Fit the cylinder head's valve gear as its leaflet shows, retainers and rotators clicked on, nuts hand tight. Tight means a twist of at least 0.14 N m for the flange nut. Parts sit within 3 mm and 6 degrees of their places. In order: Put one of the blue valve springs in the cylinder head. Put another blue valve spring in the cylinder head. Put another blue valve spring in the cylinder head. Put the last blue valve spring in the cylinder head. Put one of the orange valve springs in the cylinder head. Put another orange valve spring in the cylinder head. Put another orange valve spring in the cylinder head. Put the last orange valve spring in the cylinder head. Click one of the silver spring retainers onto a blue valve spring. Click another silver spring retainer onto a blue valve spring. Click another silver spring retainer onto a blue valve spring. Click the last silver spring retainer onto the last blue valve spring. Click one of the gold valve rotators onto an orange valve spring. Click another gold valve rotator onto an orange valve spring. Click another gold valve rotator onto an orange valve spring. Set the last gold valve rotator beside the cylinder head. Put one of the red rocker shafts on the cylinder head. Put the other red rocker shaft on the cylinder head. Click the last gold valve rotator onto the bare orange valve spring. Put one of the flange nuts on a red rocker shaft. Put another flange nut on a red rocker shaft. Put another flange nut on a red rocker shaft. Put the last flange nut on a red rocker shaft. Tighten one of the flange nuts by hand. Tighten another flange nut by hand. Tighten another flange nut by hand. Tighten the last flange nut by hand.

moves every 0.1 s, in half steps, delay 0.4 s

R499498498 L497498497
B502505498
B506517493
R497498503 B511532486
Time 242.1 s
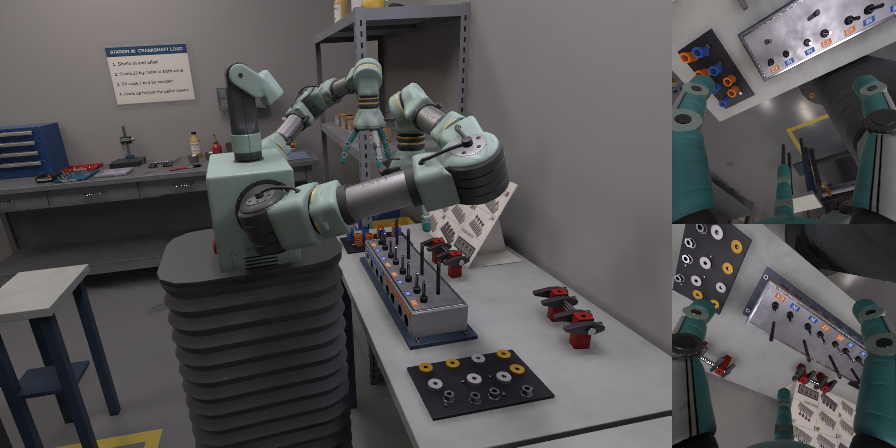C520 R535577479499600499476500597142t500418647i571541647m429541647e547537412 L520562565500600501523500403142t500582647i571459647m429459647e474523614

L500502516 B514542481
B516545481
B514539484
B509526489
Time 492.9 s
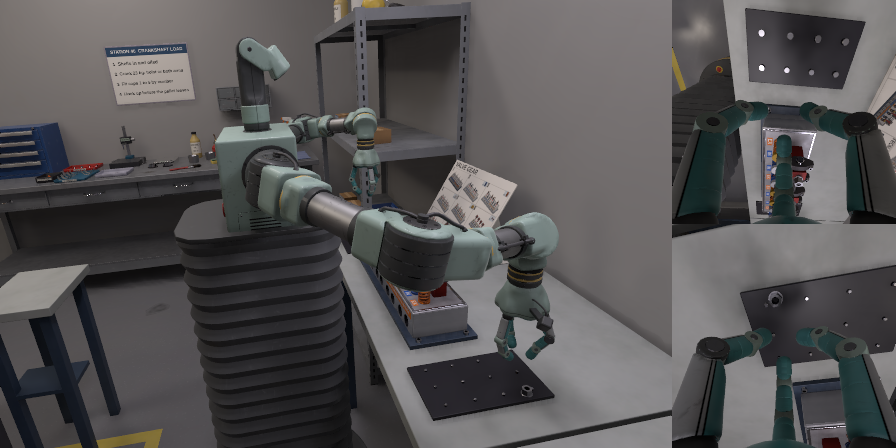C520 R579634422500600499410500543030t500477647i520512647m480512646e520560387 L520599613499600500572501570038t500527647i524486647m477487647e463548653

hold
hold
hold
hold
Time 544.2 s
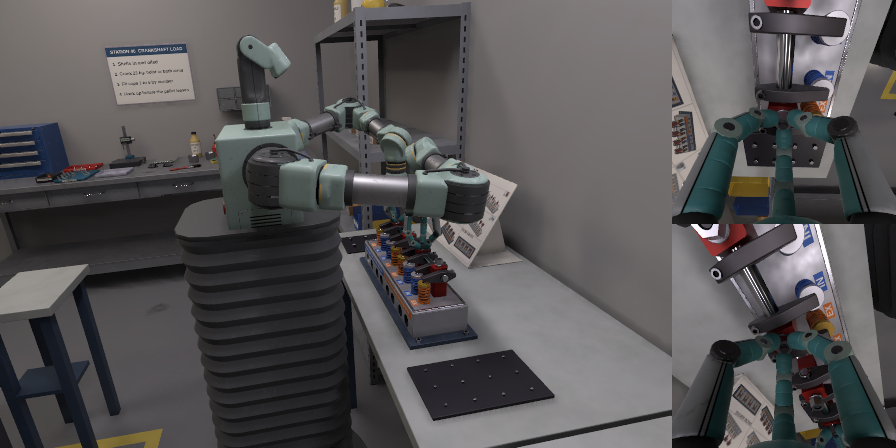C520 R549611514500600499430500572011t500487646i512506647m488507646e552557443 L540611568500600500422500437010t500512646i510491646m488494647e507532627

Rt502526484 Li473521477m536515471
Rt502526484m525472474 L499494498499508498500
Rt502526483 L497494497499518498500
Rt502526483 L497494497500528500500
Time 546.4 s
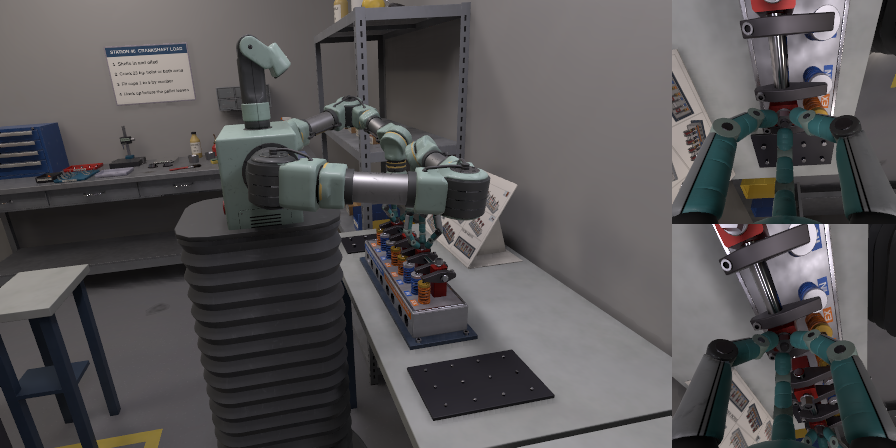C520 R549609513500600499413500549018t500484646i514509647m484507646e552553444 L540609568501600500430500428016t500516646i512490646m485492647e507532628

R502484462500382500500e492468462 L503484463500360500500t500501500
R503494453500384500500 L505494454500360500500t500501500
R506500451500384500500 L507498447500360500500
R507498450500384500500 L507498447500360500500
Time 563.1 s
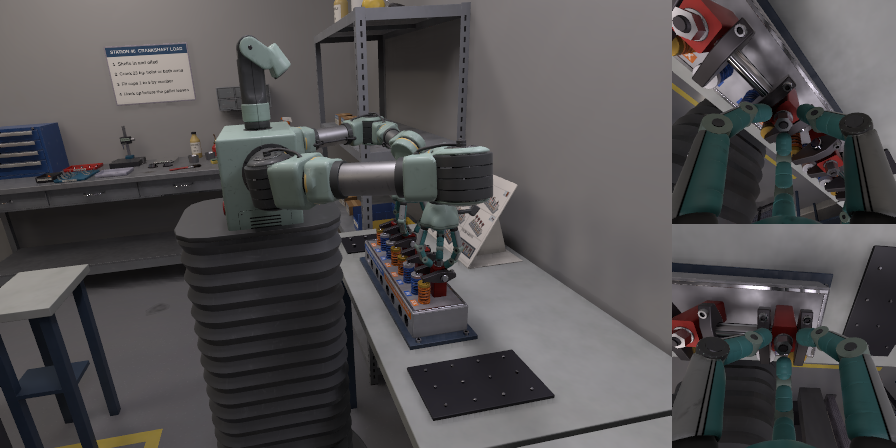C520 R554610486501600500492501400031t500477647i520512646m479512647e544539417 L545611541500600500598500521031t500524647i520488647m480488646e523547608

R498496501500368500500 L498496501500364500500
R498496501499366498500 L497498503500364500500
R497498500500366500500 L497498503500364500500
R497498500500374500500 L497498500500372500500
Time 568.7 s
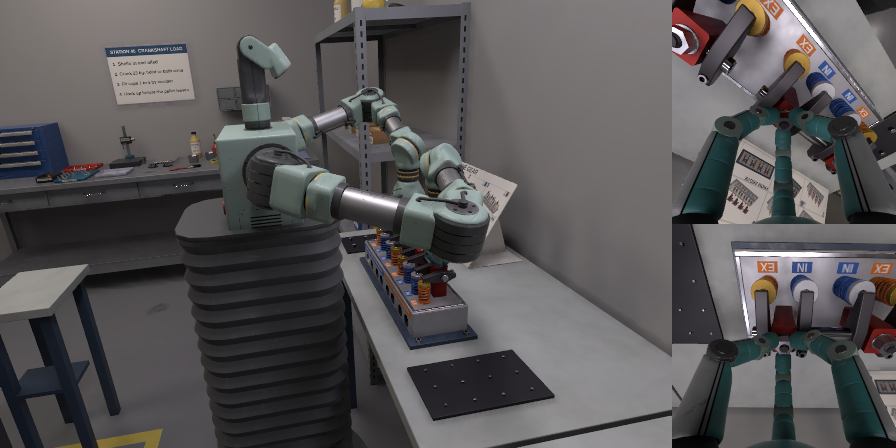C520 R554610486499600500513500599014t500485646i513509646m487507646e543561417 L544611541501600500400501493014t500515647i513493647m487491647e523526603

R497496500500360500500t500496500i503502500 L498498501499360498500m495498500
R497496500500360500500m498501500 L497498503500362500500m499500500
R497498500500360500500 L496496501500362500500
R497498500500360500500t500499501 L497496503500362500500
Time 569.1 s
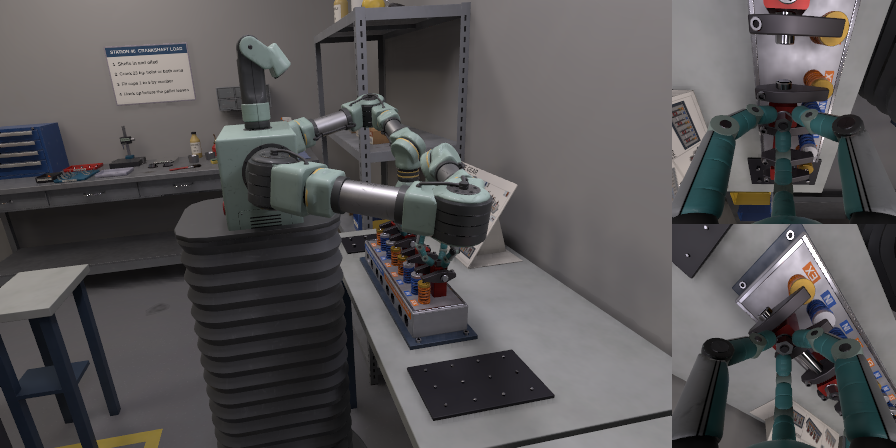C520 R554610486500600499433500574025t500480646i518510646m483510646e544554417 L544611541501600500440501420025t500521647i518490647m482489646e523531605

R497498500500360500500 L496498501500360500500
R498496501502360499500 L498498501500362500500
R498496501502360499500 L497498500500362500500
R496496501500358500500 L497498500500362500500
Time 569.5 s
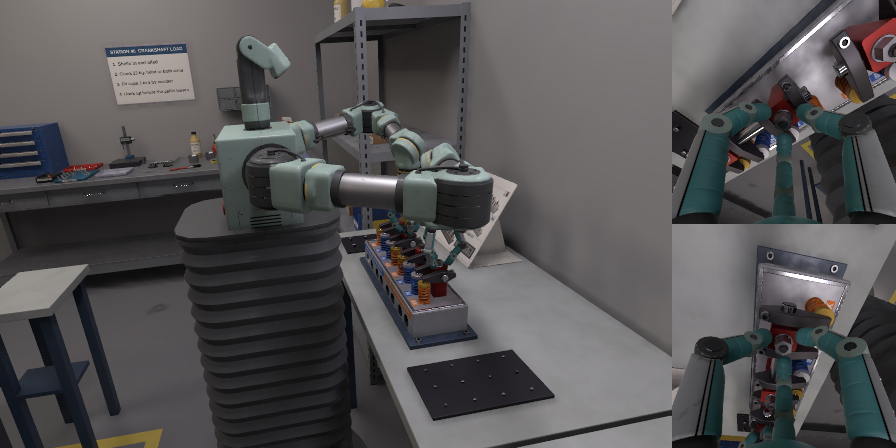C520 R553610486500600499400500496031t500477646i520511646m480512646e544547416 L545610541500600501522500402031t500523647i521488647m480488646e523537606

R496498501499358498500 L497498500500362500500
R497498500499360498500 L497498500502362499500
R498496501500360500500 L498498501502362499500
R498496501500360500500 L497500500500360500500
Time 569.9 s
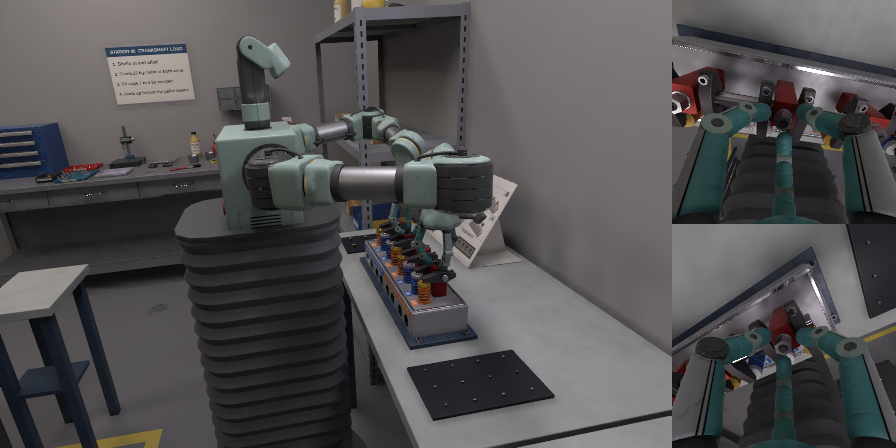C520 R554610486501600500439501421031t500476647i520511646m480512646e544542417 L545610541500600501588501453031t500524647i521488647m480489646e523542608

R498498501500360500500 L497498500499360498500
R498498501500360500500 L497500500500362500500
R497498500500360500500 L496498501500362500500
R497496500500360500500 L496498501500362500500
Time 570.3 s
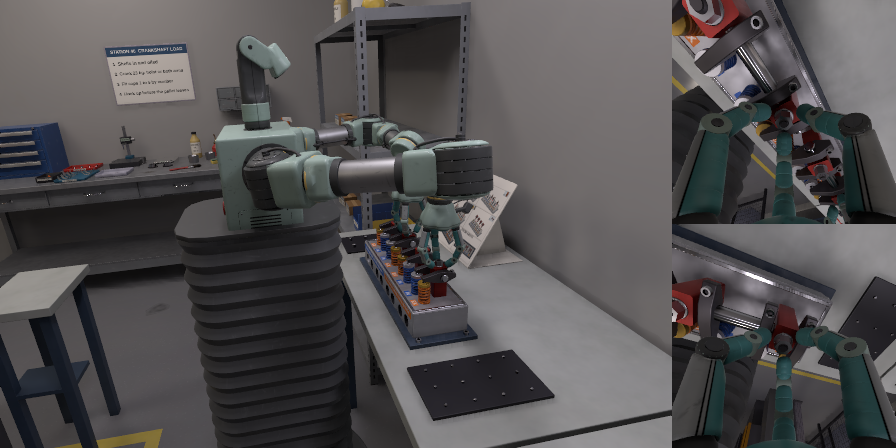C520 R554610486501600501521500402031t500476647i520511646m480512646e544536418 L545611541499600501593500536031t500524647i521488647m480489646e524549608

R497498500500360500500 L497496500500362500500
R497496500500358500500 L497498500500362500500
R497498500500366500500 L497498500500370500500
R497498500500408500500 L497498500500408500500
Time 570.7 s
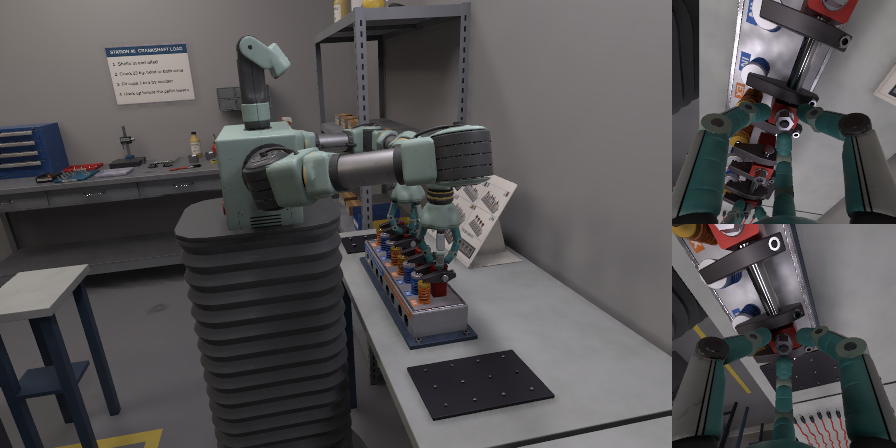C520 R554610486500600501588500453031t500476647i520511646m480512646e543531419 L544611541499600500533500594031t500524647i521488647m480489646e523556608

R496498501500454500500
L498498501
hold
hold
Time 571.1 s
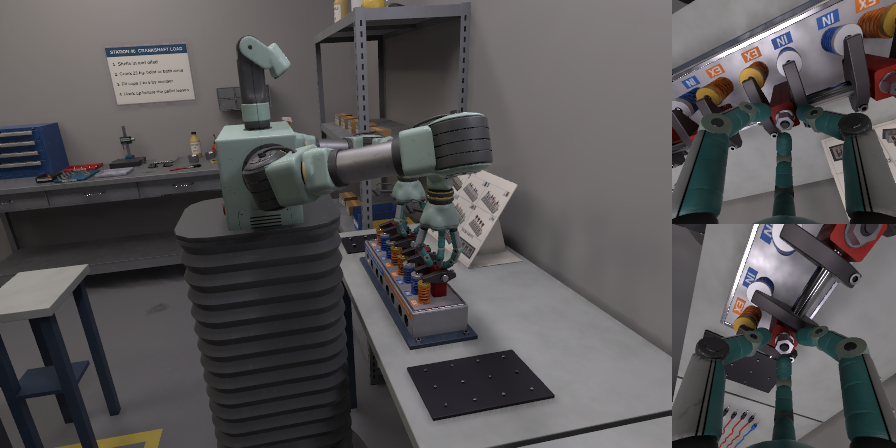C520 R554610486499600501594500535031t500476647i520511646m480512646e543528420 L544611541500600499453500588031t500524647i521488647m480489646e523563606

hold
hold
L497498503
hold
hold
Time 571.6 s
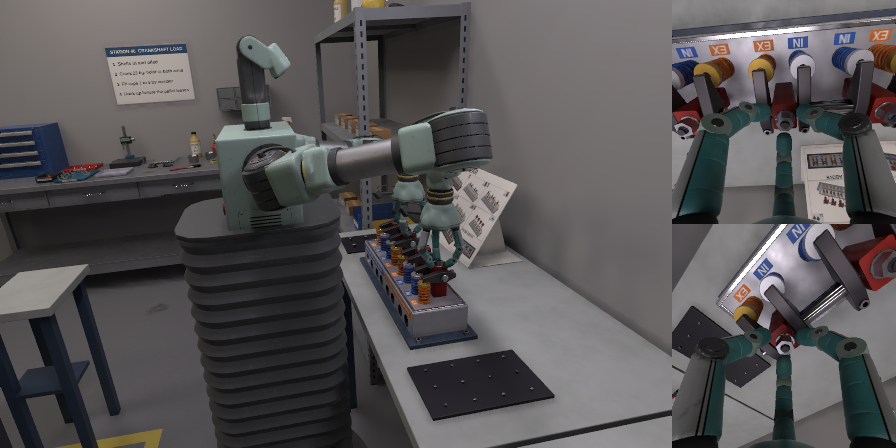C520 R554610486499600501589500546031t500476647i520511646m480512646e543527420 L544611541500600499443500582031t500524647i521488647m480489646e523564606

hold
R498496501500502500500t500505500i497498500m503498500 Lt500495499i495503499m503502500
R498496501500512500500t500513500i490494500m510494500 L497498500500510500500t500488499i489507499m510505500
R497496503500552500500 L499498498500550500500t500489500m510505501
R496498501500596500500t500504498i496498498m504498498 L499498498502596499500t500498499i496502498m503502498
R497498500500628500500t500507496i490495495m509495495 L500498500499626498500t500494496i492504495m508505494e502466506
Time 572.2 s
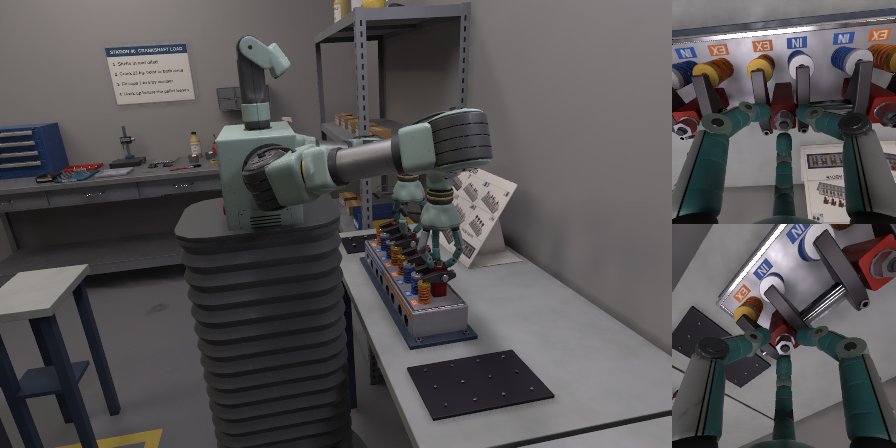C520 R554610486499600501589500545030t500477647i520511647m480511646e543527420 L544611541500600499444500583029t500522647i520488647m480489646e523563607

R497498500500638500500t500512493i485492491m514491491 L498498501500636500500t500490494i488507493m512506492
R498498501500640500500t500514493i482491490m516489490 L498496501500638500500t500488494i488509492m513506493
R497498500500640500500i482491489 L497496500500638500500t500488494i486510492m514507493
R497498500500640500500i482492489 L497496500500638500500t500487493i485511490m515508491
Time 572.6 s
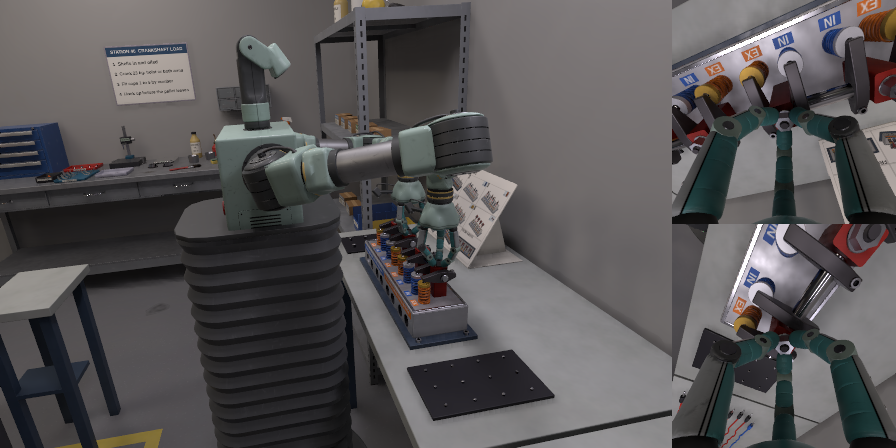C520 R554610486499600501600501499014t500486646i514507646m487508646e543530419 L544611541500600500487500599014t500516646i512492646m486493646e523559607

R497496500500640500500m516489490 L497496500500638500500
R497496500500640500500 L497496500500638500500
R497496500500642500500 L497494500500638500500m514509491
R497498500500642500500e503526500 L497494500500638500500
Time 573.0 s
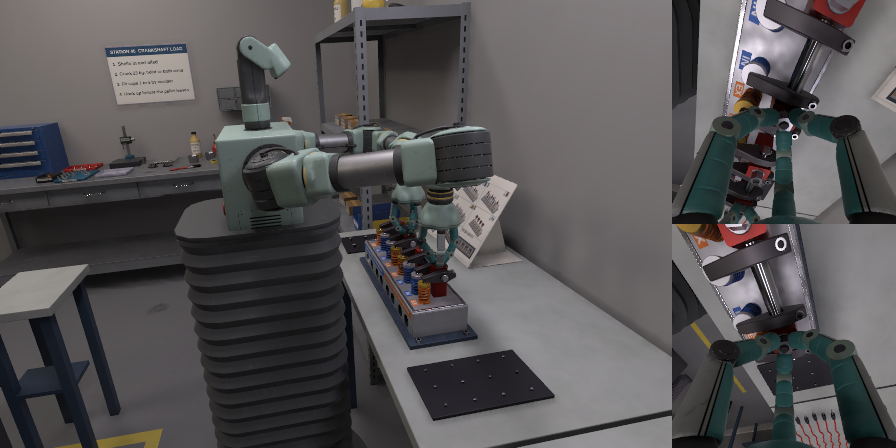C520 R554610486500600501564501423012t500487646i513506646m488507645e544535418 L545611541499600500566500575012t500514645i512493645m488493645e523552608

R497498500500640500500 L497496500500638500500
R497496500500640500500 L497496500500638500500
R497496500500640500500 L499496498500638500500
R496496501500640500500 L499494498500638500500
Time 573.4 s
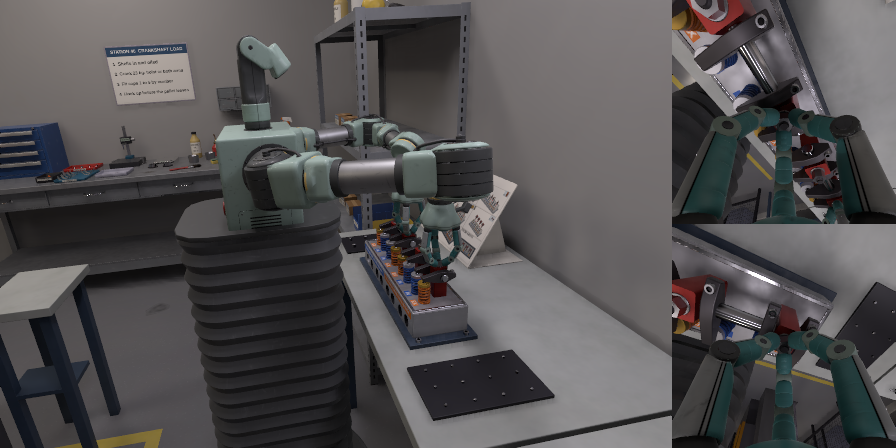C520 R554610486501600501482501402012t500487646i512506646m488507646e544540417 L545611541499600501600501499012t500514645i512493645m488493645e524545607

R496496501500640500500 L497494500500638500500
R496496501500640500500 L497494500500638500500
R496496501500640500500 L497494500500638500500
R496496501500640500500 L497494500500638500500
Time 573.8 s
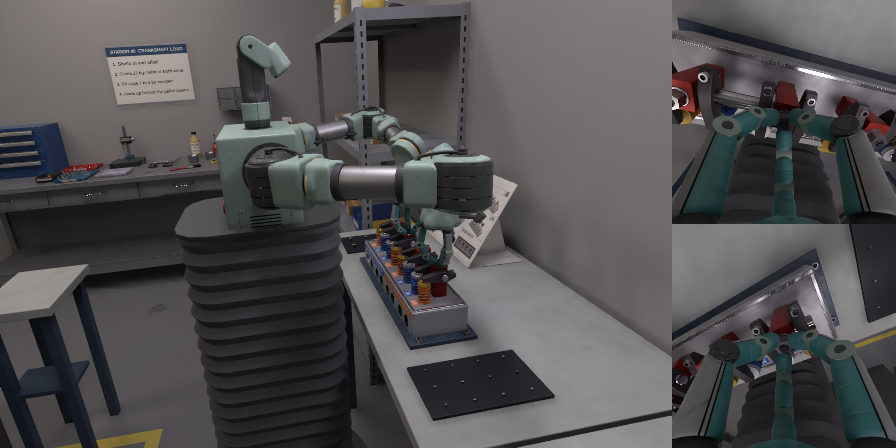C520 R554610486501600500413501450012t500487646i512506646m488507646e544545416 L545611541500600501565501424012t500514645i512493645m488493645e524538606

R497496500500640500500 L497494500500640500500i485512490m514509492
R497496500500640500500 L497494500500640500500
R497496500500640500500 L497494500500638500500e499484493
R496496501500640500500 L497494500498638501500
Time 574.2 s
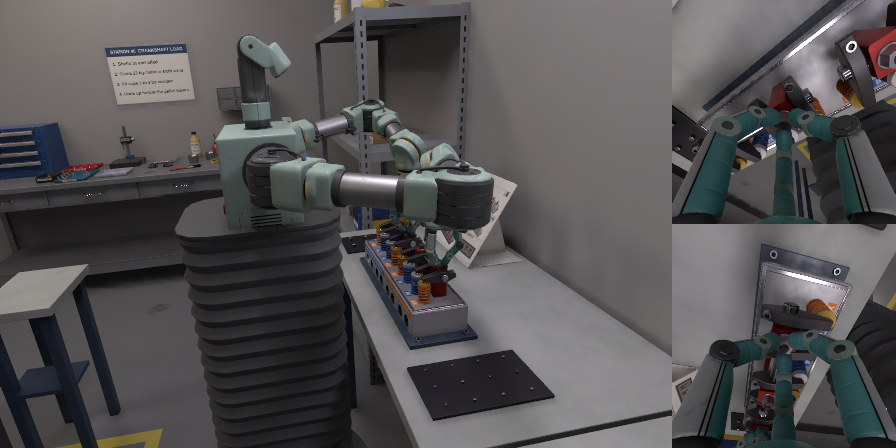C520 R554610486501600500406501534012t500486646i512506646m488507646e544551416 L545611541501600501485501401012t500514645i512493645m488493645e524532605

R496496501500640500500 L497494500500638500500
R497496500500640500500 L497494500500638500500
R497496500500632500500 L496494501500630500500
R497496500500592500500t500514493i483491490m515489490 L496492501500590500500
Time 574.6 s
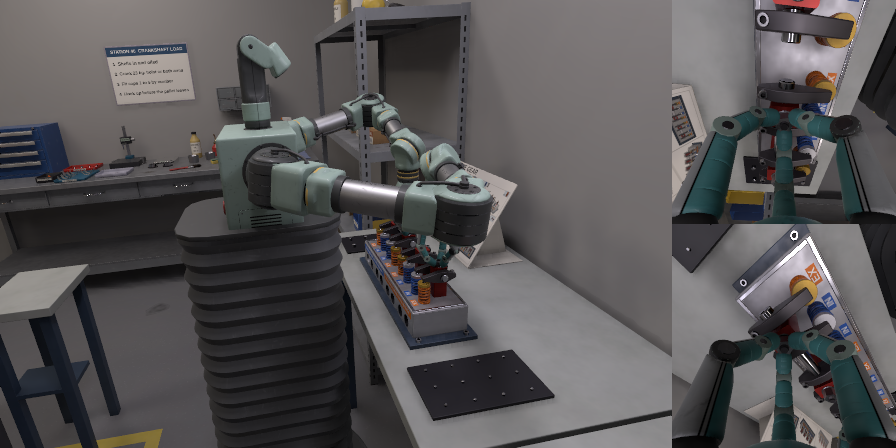C520 R554611486500600499465501594012t500487646i512507646m488507646e543558417 L544611541501600500415501447012t500514645i512493645m488493645e523529604

R497496500500546500500 L496494501500546500500
Rt500511494i486493492m513490492 Lt500489495i488511492m512506494
Rt500509496i488494494m510491494 Lt500491496i491509494m509505495
hold
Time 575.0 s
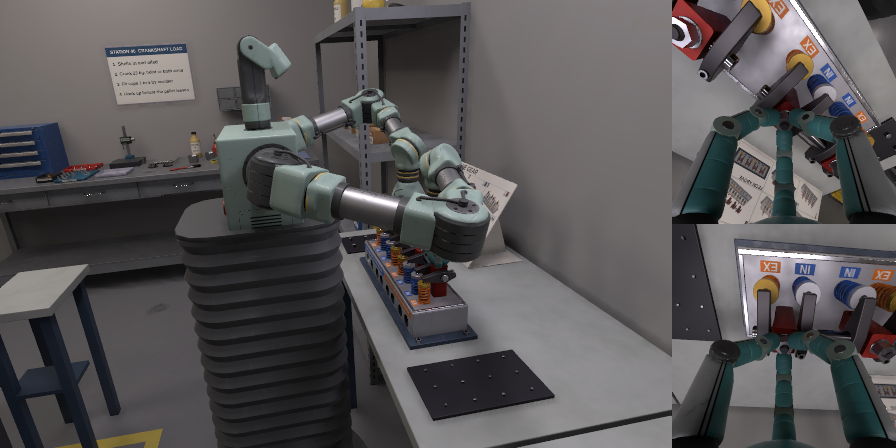C520 R554611486499600500542501591012t500487646i512507646m488507646e543565418 L544611541501600499402501522012t500514645i512494645m488493645e523525603

R497496500500492500500t500507496i491496495m508494495 L497494500500492500500t500493496i493507495m507504496
R497496500500452500500t500503499i497498499m503498499 L497494500500452500500t500497499i497502499m502501499
R497496500500406500500t500499500i501500500m500501500 L497494500500406500500t500501500i500499500m499500500
R497496500500374500500t500498500i502500500m499501500 L497494500500372500500t500502500i501499500m498499500
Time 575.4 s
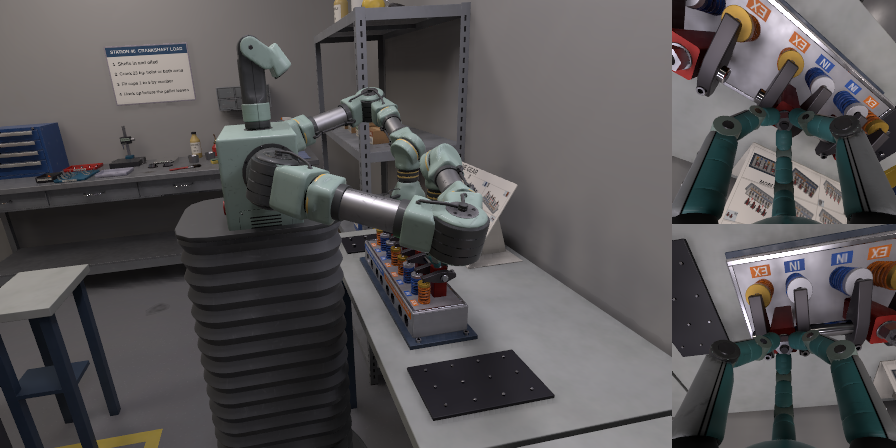C520 R554611486499600500547501588012t500486646i512507646m487507646e543565418 L544611541501600499404501528012t500514646i512494646m488493646e523525603

R497496500500364500500t500497499i503501499m498502499 L496498501500362500500t500503500i502498500m497499500
R497498500500362500500t500496499i503501499m497503499 L497498503500360500500t500504500i503497500m497499500
R497498503500362500500t500493500i506503500m495505500 L497500503500360500500t500505500i506495500m495498500
R497498503500362500500i505503501m495504501 L497498503500360500500t500504500
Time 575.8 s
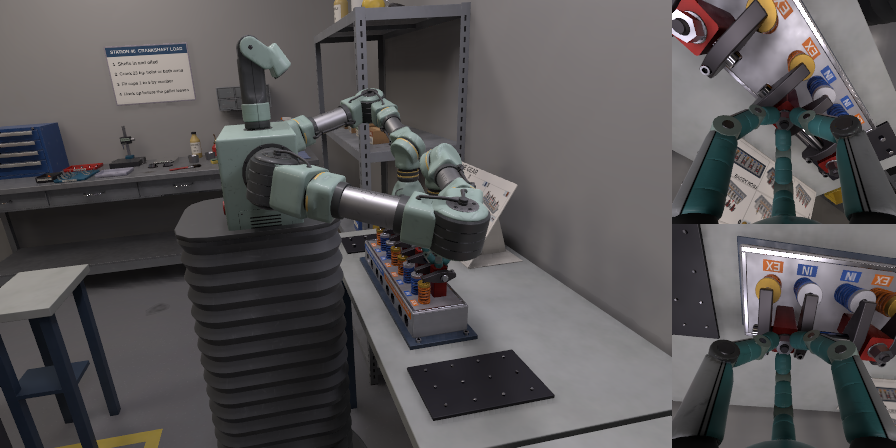C520 R554610486499600499503501600016t500485647i514508647m485507647e543561417 L544611541501600500402501482016t500517646i514493646m486491646e523526603

R497496500500362500500m497502501 L497498500499360498500t500503500
R497496500500362500500 L497498500499360498500i501499500
R497496500500362500500 L497498500500360500500
R498498501500362500500 L497498500500360500500
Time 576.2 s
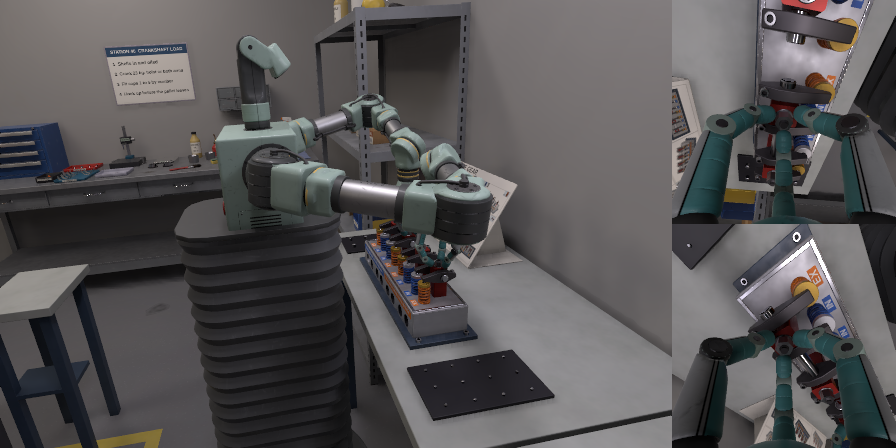C520 R553610486500600499426501568028t500478646i519511646m481511646e544554417 L544611541501600500450501413027t500522646i519489646m482489646e523531605

R498498501500360500500 L497496500500360500500
R498498501500360500500 L497498500500360500500
R498496501500362500500 L497498503500360500500
R498496501500362500500 L498498501500360500500
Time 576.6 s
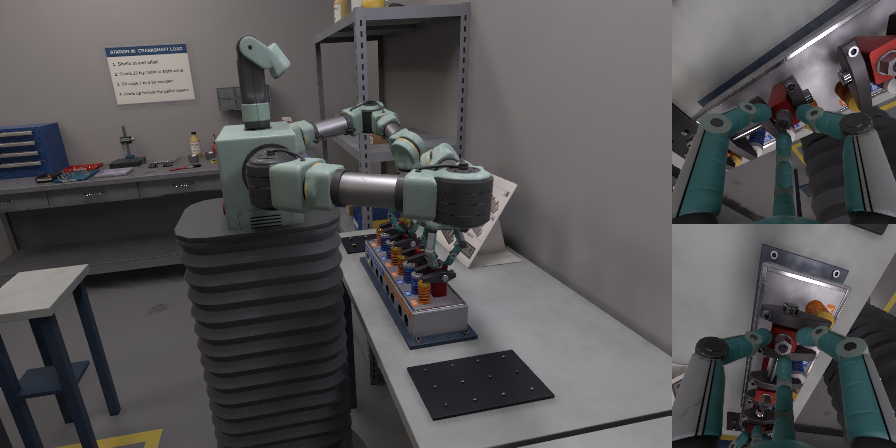C520 R553610486501600499401501488031t500477646i520512647m480512647e544548416 L545611541500600501534501406030t500523646i520488646m480488646e523536606

R497496500500362500500 L498498501502362499500
R496496501500362500500 L497498500500362500500
R496496501500362500500 L496498501500360500500
R498498501502362499500 L497498500500360500500
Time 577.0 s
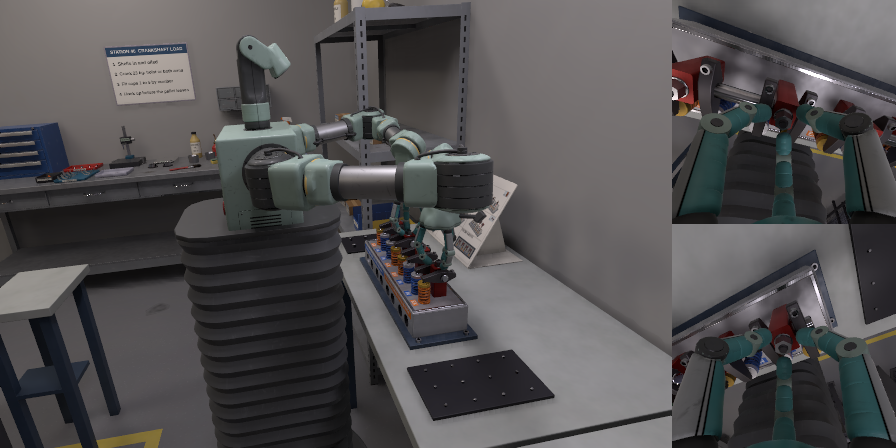C520 R554610486501600500444500417031t500477646i520512647m480512647e544542417 L545611541500600501594501465030t500523646i520488646m480488646e523542607

R498498501500362500500 L497498500500360500500
R498496501500362500500 L497498500500360500500
R496496501500362500500 L497498500502360499500e499552496
R497496500500360500500 L498498501502360499500
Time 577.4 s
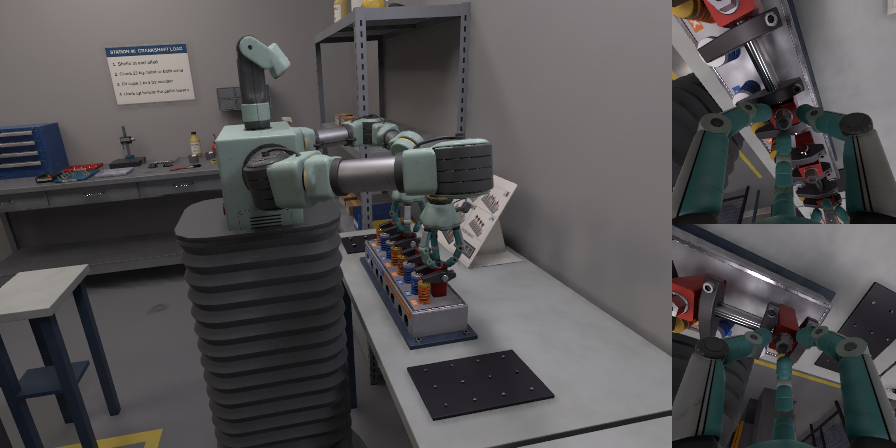C520 R554610486501600501526500404031t500477646i520512647m480512647e544536418 L545611541499600500587501549030t500523646i520488646m480488646e523548608

R497498500500364500500 L498498501500366500500
R497496500500384500500 L498498501499386498500
R497498500500412500500 L498498501499412498500
R497496500500450500500 L497498500500448500500
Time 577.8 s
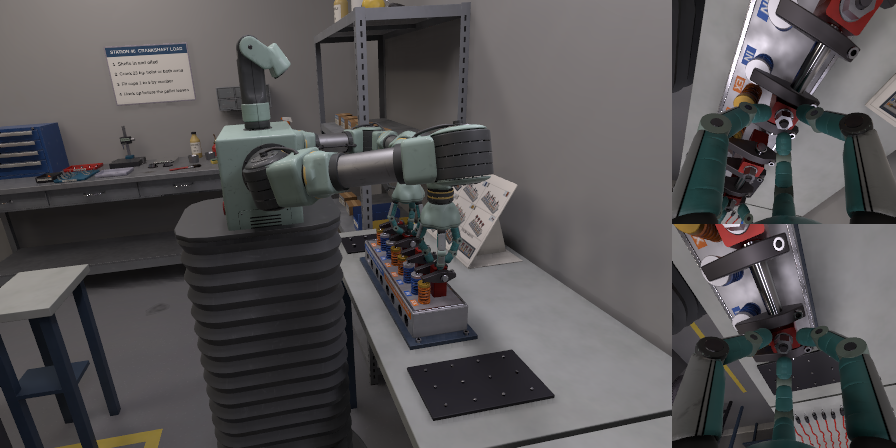C520 R554610486500600501590501457031t500477646i520512647m480512647e543531419 L544611541499600500519500598030t500523646i520488646m480488646e523557607

R497498500500478500500
hold
hold
hold
